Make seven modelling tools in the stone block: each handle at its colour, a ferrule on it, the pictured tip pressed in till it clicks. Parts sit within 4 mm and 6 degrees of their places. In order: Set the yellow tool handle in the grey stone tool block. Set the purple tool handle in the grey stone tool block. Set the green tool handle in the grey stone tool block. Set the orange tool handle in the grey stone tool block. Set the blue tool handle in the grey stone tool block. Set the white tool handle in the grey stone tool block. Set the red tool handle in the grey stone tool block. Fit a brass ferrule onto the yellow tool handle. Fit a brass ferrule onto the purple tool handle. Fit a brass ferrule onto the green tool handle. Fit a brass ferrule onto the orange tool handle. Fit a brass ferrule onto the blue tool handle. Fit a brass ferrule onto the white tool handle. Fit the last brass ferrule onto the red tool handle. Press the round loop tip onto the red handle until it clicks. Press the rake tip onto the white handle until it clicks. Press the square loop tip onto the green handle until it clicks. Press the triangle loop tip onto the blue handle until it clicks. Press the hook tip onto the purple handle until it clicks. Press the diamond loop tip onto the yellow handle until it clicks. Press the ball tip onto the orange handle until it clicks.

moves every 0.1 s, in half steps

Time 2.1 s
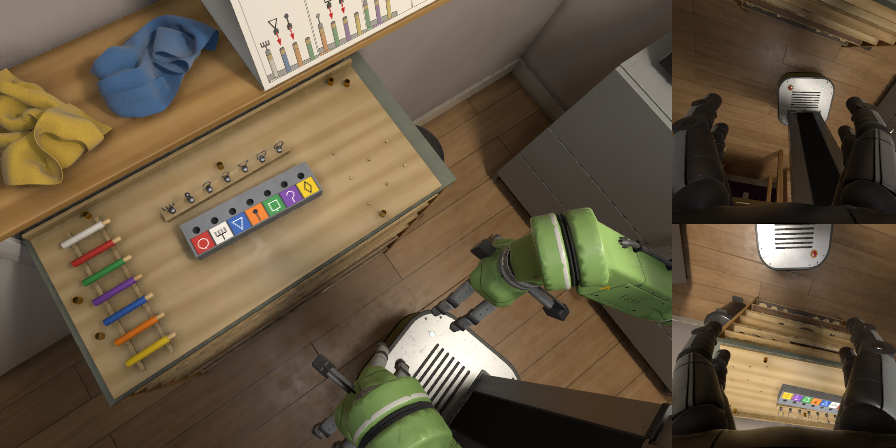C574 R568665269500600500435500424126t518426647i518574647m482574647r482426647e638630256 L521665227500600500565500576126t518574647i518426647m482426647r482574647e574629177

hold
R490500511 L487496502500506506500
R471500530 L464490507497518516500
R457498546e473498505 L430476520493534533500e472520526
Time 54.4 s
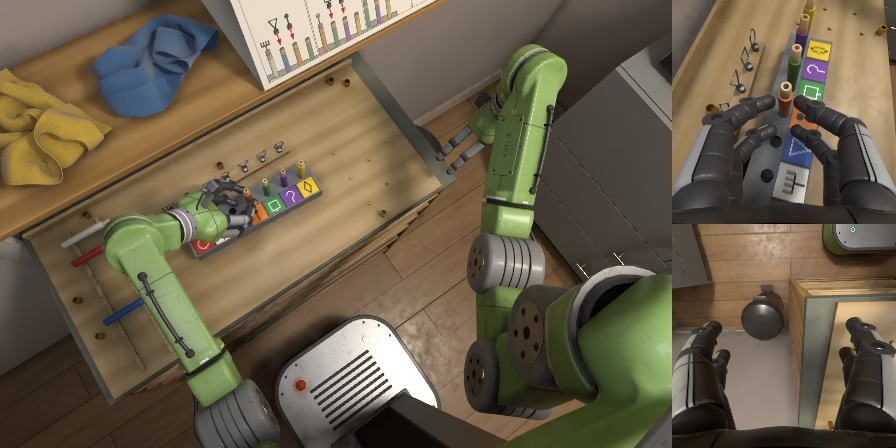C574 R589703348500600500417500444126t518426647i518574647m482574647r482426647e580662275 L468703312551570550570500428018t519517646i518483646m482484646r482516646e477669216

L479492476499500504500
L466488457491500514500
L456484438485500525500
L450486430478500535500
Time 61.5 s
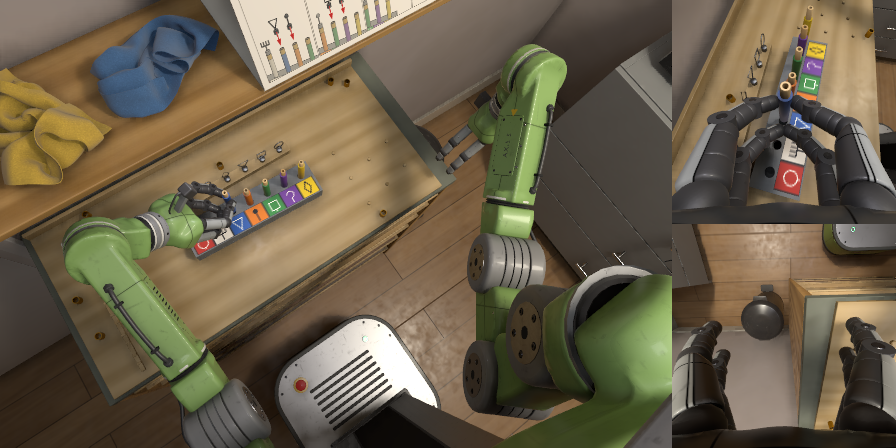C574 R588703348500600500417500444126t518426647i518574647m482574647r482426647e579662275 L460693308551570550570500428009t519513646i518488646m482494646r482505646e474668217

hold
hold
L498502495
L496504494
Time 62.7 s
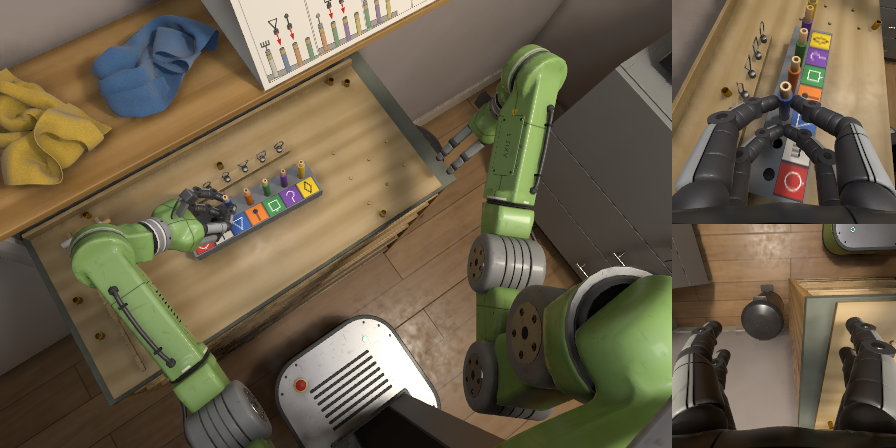C574 R589703348500600500417500444126t518426647i518574647m482574647r482426647e580662275 L459700307552569550570500428009t519513646i518488646m482494646r482505646e474671216

L499516497
L501508496
L501504496
L501500498
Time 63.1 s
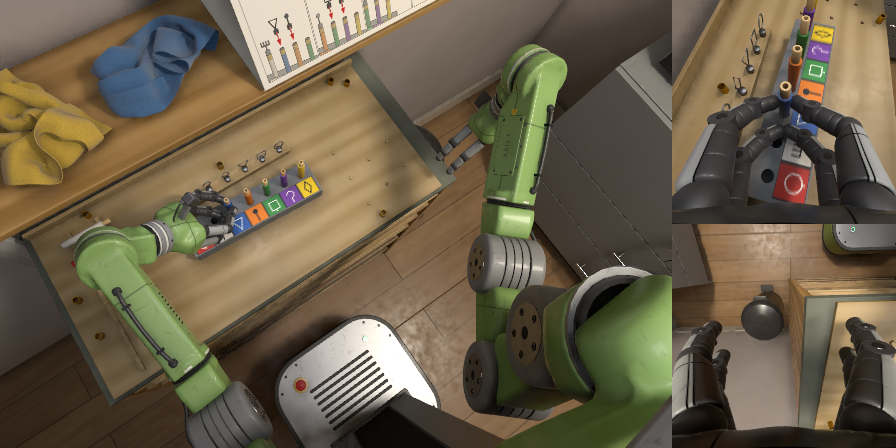C574 R589703348500600500417500444126t518426647i518574647m482574647r482426647e580662275 L459703307552569551570500428009t519513646i518488646m482494646r482505646e474672216

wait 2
Lt500494498i500508497m500510496r500490496
Lt500498499i500503499m500504499r500496499
Lt500501500i500499500m500499500r500501500
Lt500501500i500499500m500499500
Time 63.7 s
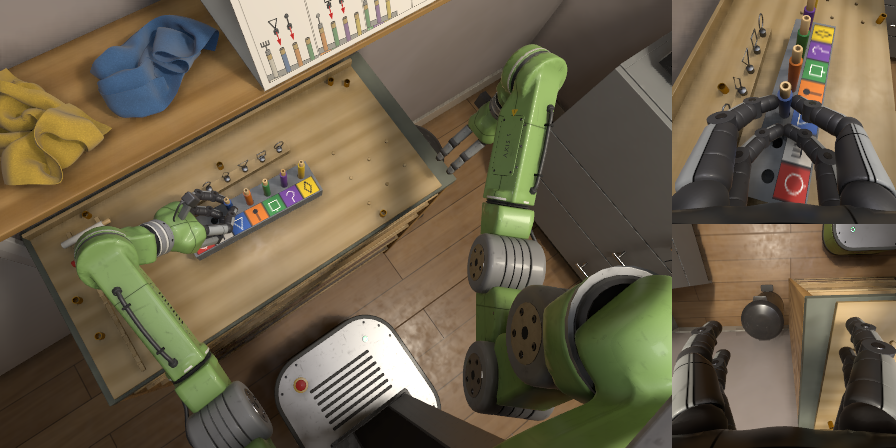C574 R589703348500600500417500444126t518426647i518574647m482574647r482426647e580662275 L459703307552569551570500429011t519514646i518487646m482493647r482506647e474672216

Lt500502500i500498500m500498500r500502500
Lt500502500i500498500m500498500r500502500
Lt500503500i500497500m500497500r500503500
Li500498500m500493500r500506500
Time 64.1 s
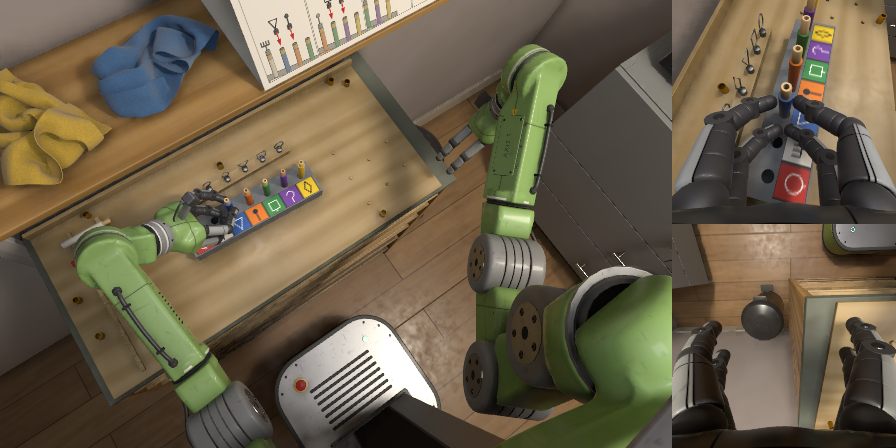C574 R589703348500600500417500444126t518426647i518574647m482574647r482426647e580662275 L459703307552569551570500429016t519516646i518484646m482491647r482509647e474672216

Lt499500500i500499500m500493500r500508500
Lt500499500m500494500
L498498495
L490492486501500503500
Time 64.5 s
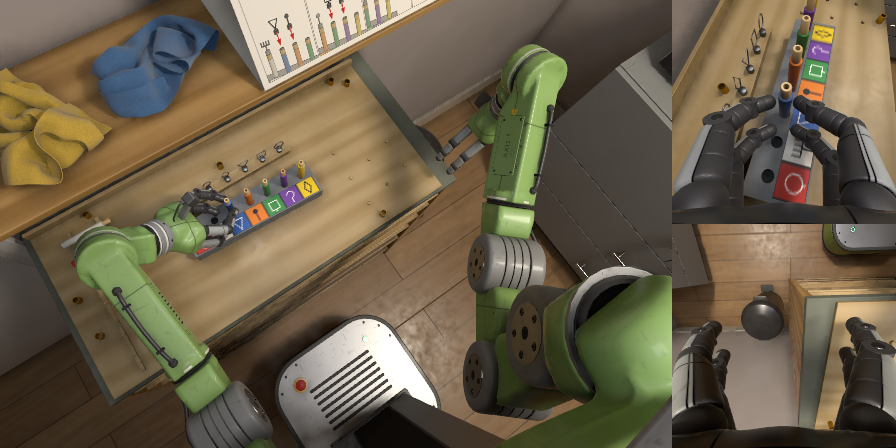C574 R589703348500600500417500444126t518426647i518574647m482574647r482426647e580662275 L459703307551569551570500428017t519517646i518483646m482484647r482516647e474672216

L479484476500500506500
L462482462493498521500
L453484452486498535500
L449488451483498545500
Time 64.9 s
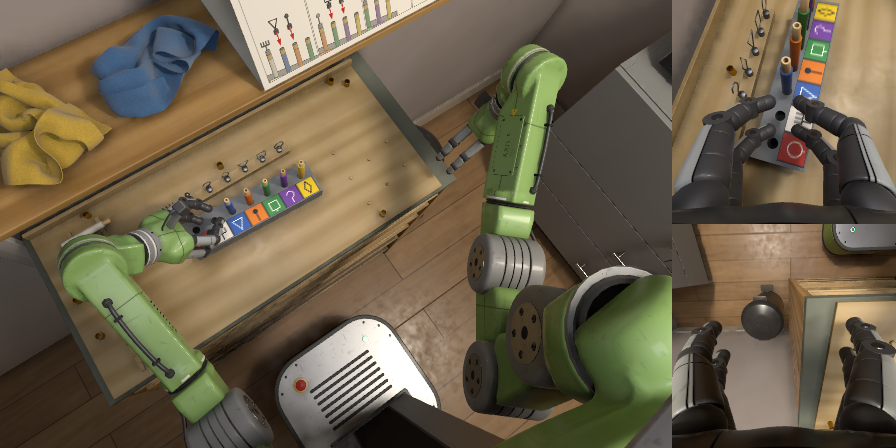C574 R588703348500600500417500444126t518426647i518574647m482574647r482426647e580662275 L452700300541578548570507429017t519516646i518483646m482483647r482517647e475670213

L450494455481498550500
L450502462477498554500
L450508468475498555500
L447514475473498554500
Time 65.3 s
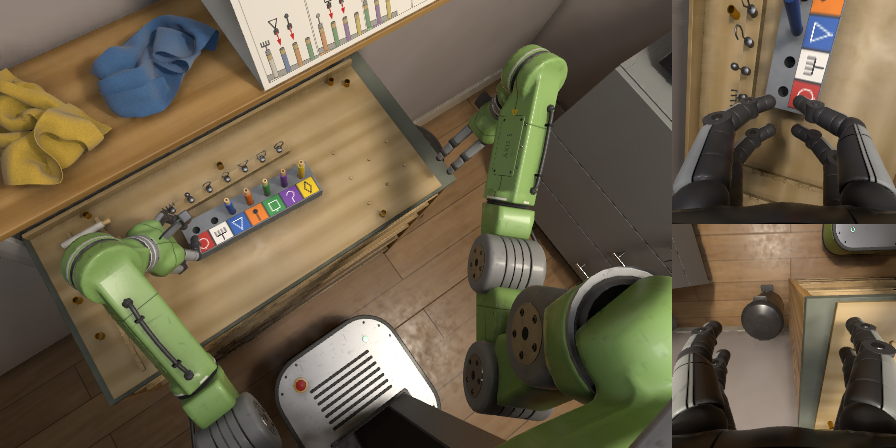C574 R589703348500600500417500444126t518426647i518574647m482574647r482426647e580662275 L440700292508593535566522428017t519516646i518483646m482483647r482517647e478670212

L447520482472498552500
L445524487470498551500
L442526495466498550500
L437522506463498546500
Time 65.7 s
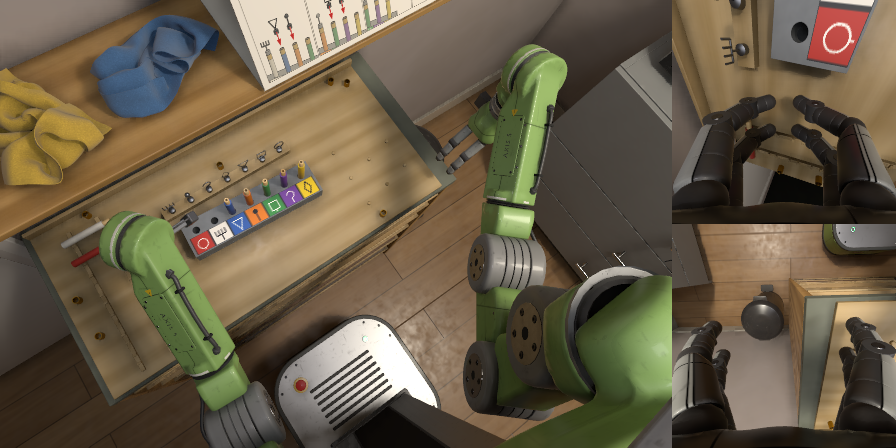C574 R589703348500600500417500444126t518426647i518574647m482574647r482426647e579662275 L427706289473595514557528423017t519516646i518483646m482483647r482517647e479673217

L429516516460498543500
L415504526455496538500
L404492535454494531500
L404486539457494521500
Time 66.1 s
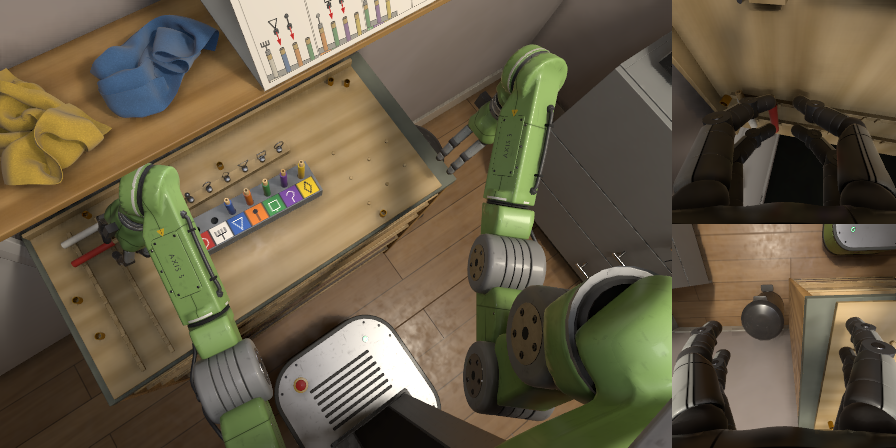C574 R589703348500600500417500444126t518426647i518574647m482574647r482426647e579662275 L409707293450585484554516417017t519516646i518483646m482483647r482517647e473668235

L414486536463494515500
L429490528471496511500
L449498519480498508500
L470502509490500505500
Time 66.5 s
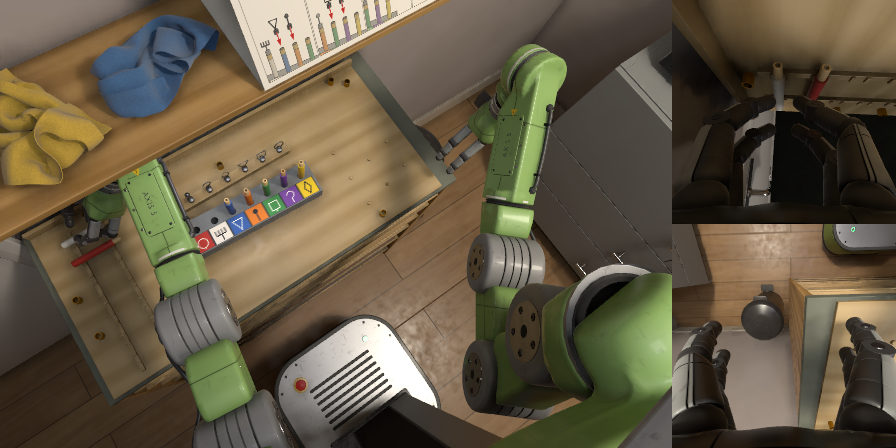C574 R588703348500600500417500444126t518426647i518574647m482574647r482426647e580662275 L393705299445574463557501418017t519516646i518483646m482483647r482517647e463654253

L487502502497500503500
hold
hold
L501500496500502500500
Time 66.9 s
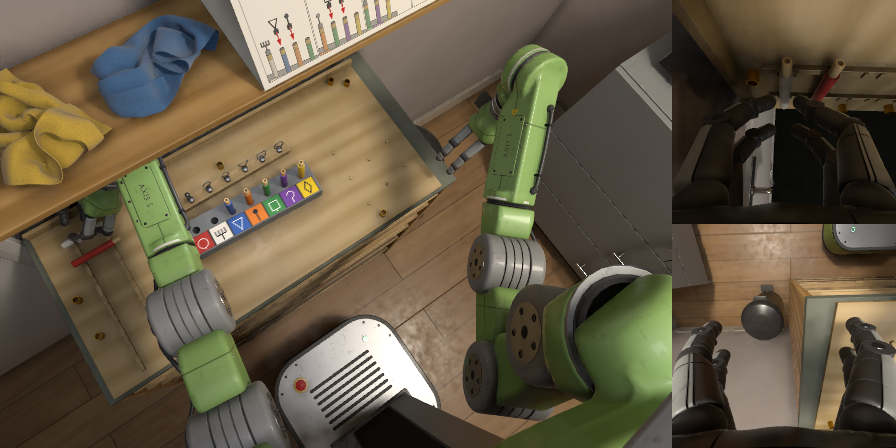C574 R589703348500600500417500444126t518426647i518574647m482574647r482426647e580662275 L392706300444573461557500418017t519516646i518483646m482483647r482517647e462652255

hold
hold
L501508498e499488504
L503520499
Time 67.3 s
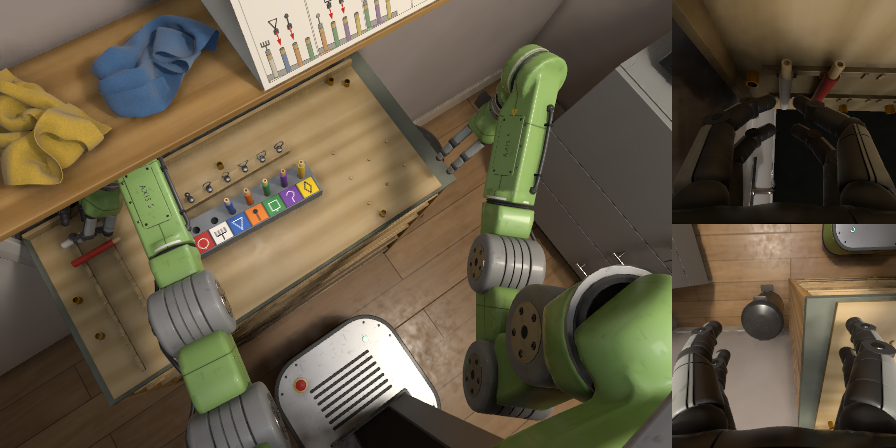C574 R589703348500600500417500444126t518426647i518574647m482574647r482426647e580662275 L392706300443573461556500417017t519516646i518483646m482483647r482517647e462652255

L503524499
L501522496500502500500
L501512498
L501504496
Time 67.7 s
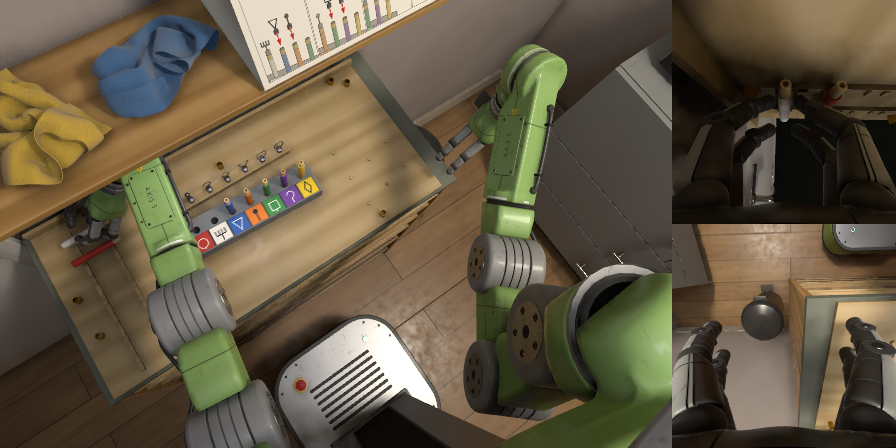C574 R589703348500600500417500444126t518426647i518574647m482574647r482426647e580661275 L392711300443573462556500417017t519516646i518483646m482483647r482517647e462652255

hold
hold
hold
hold
Lt500496501i500504501m500505500r500494500
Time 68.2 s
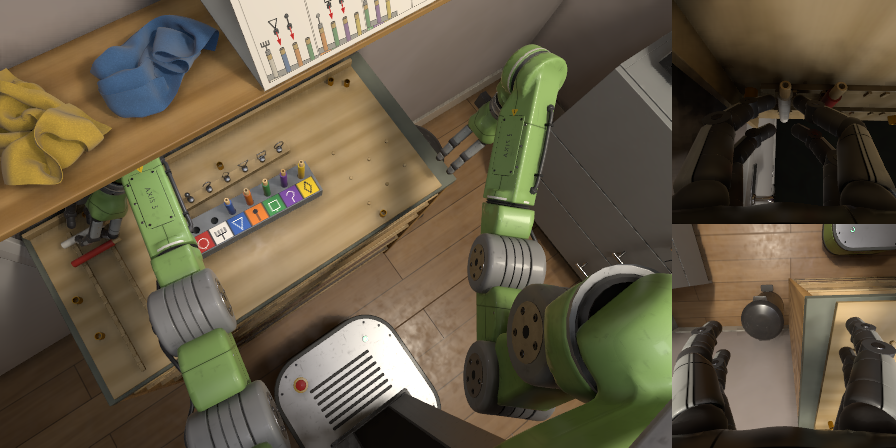C574 R589703348500600500417500444126t518426647i518574647m482574647r482426647e580661275 L392711300443573462556500417017t519516646i518483646m482483647r482517647e462652255

hold
Lt500495500i500505500m500505500r500494500
Lt500499500i500506500m500506500r500494500
Lt500500499i500501499r500494499
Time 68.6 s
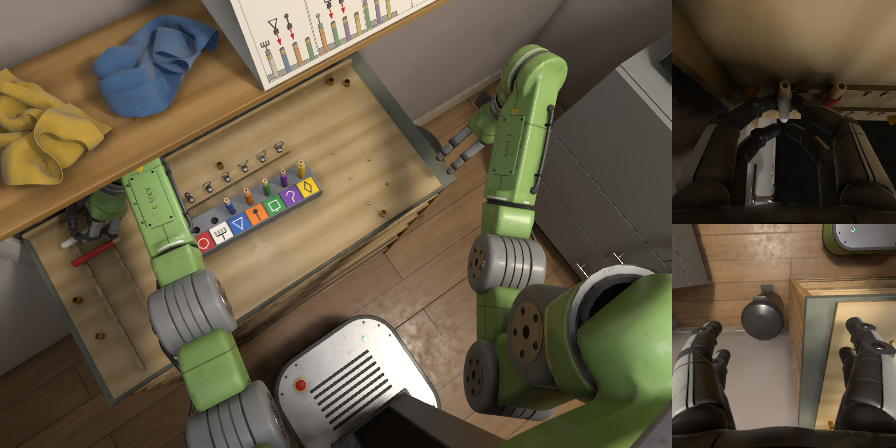C574 R589703348500600500417500444126t518426647i518574647m482574647r482426647e580661275 L392711300443573462556500417011t519514648i518487648m482490647r482509647e462652255

Lm500506499r500494499
Lt500496499i500505499m500502499r500497499
Lt500492498i500510497m500506497r500494497
Lt500489496i500515494m500511494r500489494
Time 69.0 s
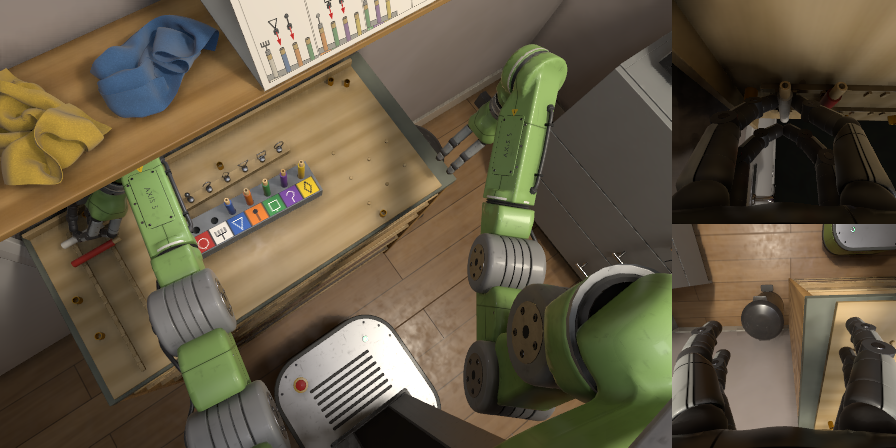C574 R589703348500600500417500444126t518426647i518574647m482574647r482426647e580661275 L392711300443573462556500417009t519513647i518487647m482493646r482506646e462652255

Lt500489495i500516493m500512494r500488494
hold
L501490498
L501476498t500490496
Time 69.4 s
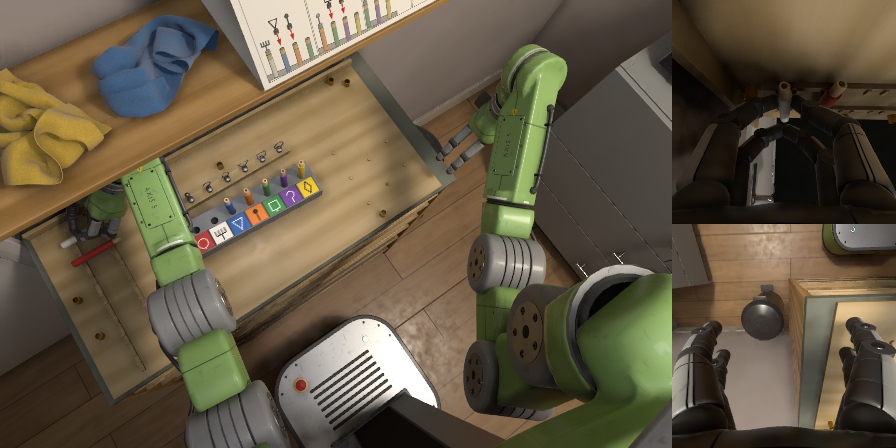C574 R589703348500600500417500444126t518426647i518574647m482574647r482426647e580661275 L392710300443573462556500417008t519512647i518488647m482494646r482505645e462652255

L512468489504502499500e512518479
L532470475512504502500e530558451
L553476461521506501500e546582427
L572484451530506500500
